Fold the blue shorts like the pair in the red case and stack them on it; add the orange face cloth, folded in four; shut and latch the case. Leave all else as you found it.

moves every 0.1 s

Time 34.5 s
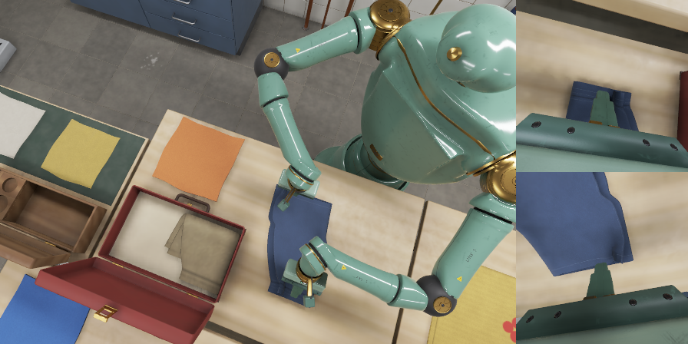C573 R529752310501600499407501536000e508681379 L526752234481587454407499537000e605704237

R501512501 L501509500
R498511501500500501500 L498509502
R495511502 L496509502
R494509502 L495508502
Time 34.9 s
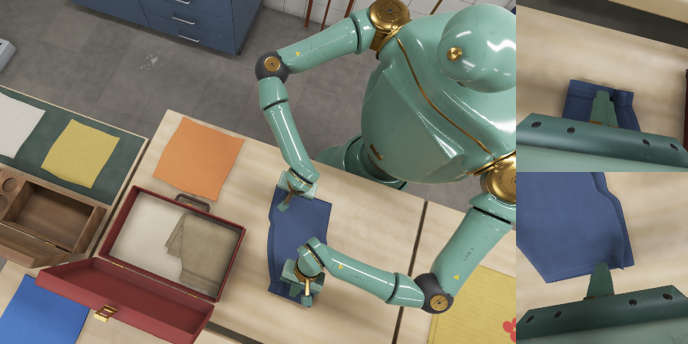C573 R528757311499600500407499536000e509684378 L525756234481587454407499537000e605706238

R494506502 L494506502
R494504503 L493505503
R493503504 L492504504
R492502504 L492502503
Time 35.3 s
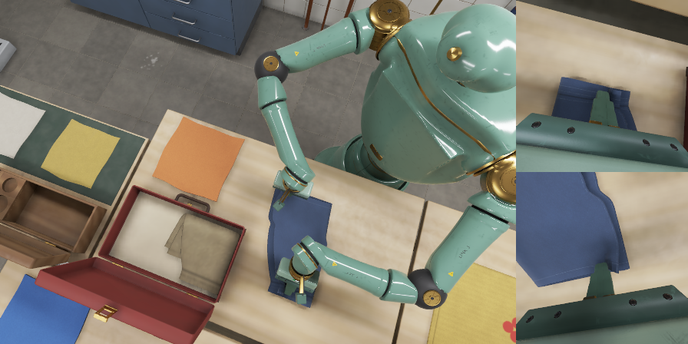C573 R525759312499600500407500536000e509685380 L522758236481587454407499537000e602707241

R492501504 L491501504500500501500
R492501504 L490501504
R493501503 L491501503
R494501503 L491501503
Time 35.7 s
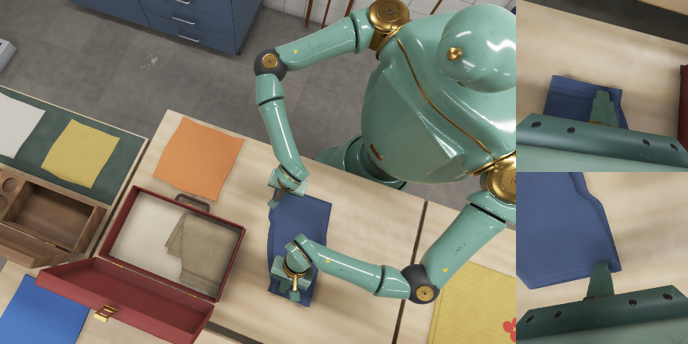C573 R521760313499600500407500536000e508686382 L517759237481587454407499537000e598707243

R495502503 L492501503
R495502503 L493501503
R495502503 L494502503
R495501503 L495502503
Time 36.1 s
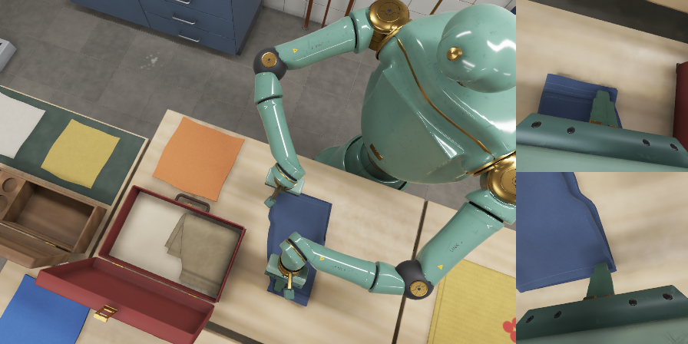C573 R519761315499600500407500536000e508687383 L514760238481587454407499537000e595707246

R495502503 L496502502
R495502502 L497501501
hold
hold
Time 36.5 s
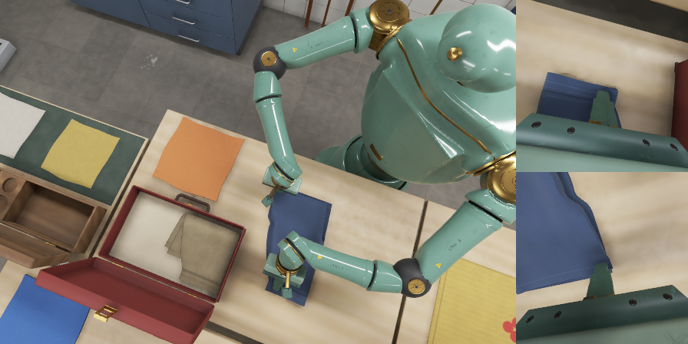C573 R518762315499600500407500536000e508687384 L513760239481587454407499537000e594707247

L500500501
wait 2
R502490500 L501491501
R502481500 L502481502
R501479500 L502478502
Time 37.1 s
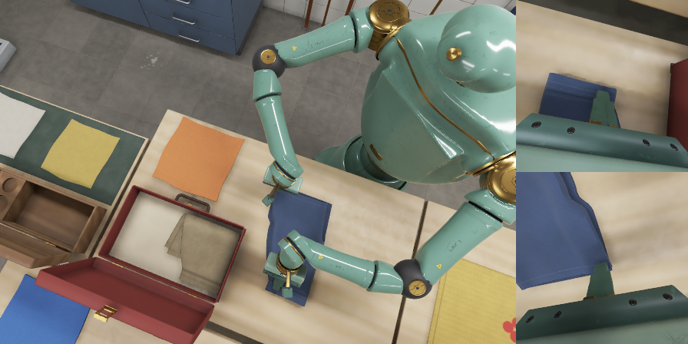C573 R518758315499600500407499536000e507684385 L513757239480587454407499537000e594706246

R501482500 L502481503500501500500
R500487500500498500500 L502487504500505498500
R500491500500495500500 L502491504500511497500
R501494500499494500500 L502494504500514497500
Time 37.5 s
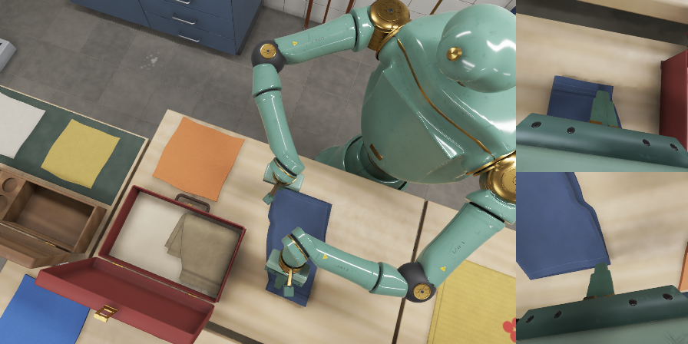C573 R518752315499600499405500532000e506681385 L514751241478587456411500545000e595704244

R501494499499494500500 L503495504500515497500
R501495499499494500500 L503495505501515496500
R501494499499494500500 L503495505501515496500e506494492
R501494499499494500500 L504495504500515497500
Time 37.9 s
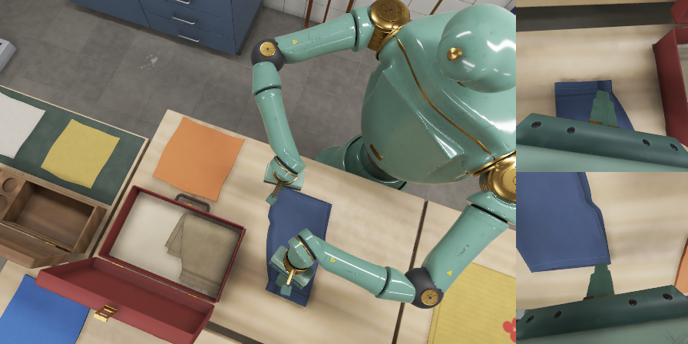C573 R518750315500600498403500524000e506680386 L515749243474589462423505564000e598703241

R502495498499494500500 L504495505500516497500
R503495498500494500500 L504496505501516496500
R503495497500494500500 L504496505501515496500
R503495497499494500500 L505496505500515497500
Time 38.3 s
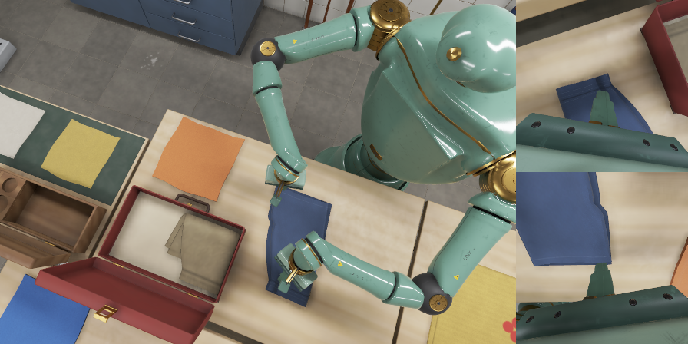C573 R519748314500600497401500514000e506680385 L517747245470590469441508580000e602702238

R503495497499494499500 L506496506500515497500
R504495497499494499500 L507497507500515496500
R504496497499494500500 L506497507501515496500
R504496497499494500500 L507496506501515497500
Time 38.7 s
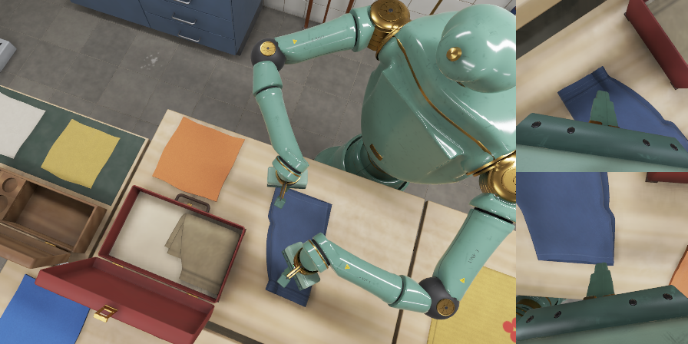C573 R520746312501600495400501505000e506680385 L520746248469592477462510592000e605701236

R504496496499494500500 L508496506500515497500
R505497496499494500500 L509498507500516496500
R505497496499494500500 L508498506500515496500
R505496496499494500500 L509498507501515496500
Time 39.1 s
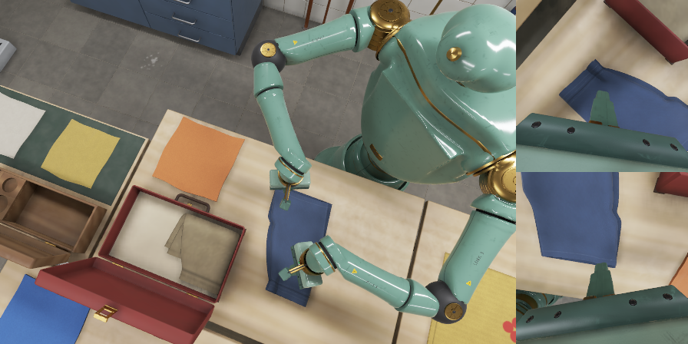C573 R522744310502600494400501496000e507680384 L523745250469594484485512598000e608700234

R505496495499494500500 L509497508501515497500
R505497496499494500500 L510497507500515497500
R506498496499494500500 L511498507500515496500
R506498496499494500500 L511498508501515496500
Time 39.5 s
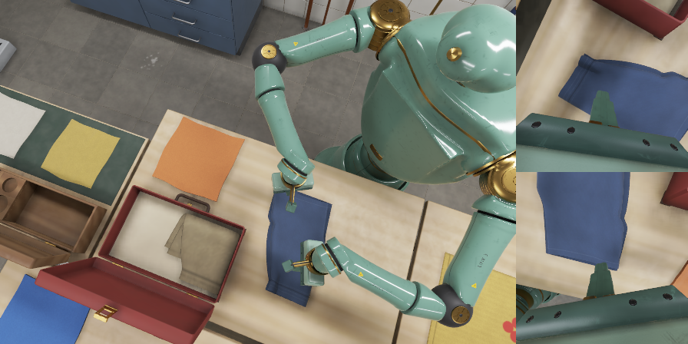C573 R524743308502600493401501487000e507680382 L527744253471595492508511599000e611699232

R506497495499494500500 L511497508501516496500
R507497494499494500500 L511498508500516497500
R507498494499494500500 L512498508500515497500
R506498493499494500500 L513498508500515496500
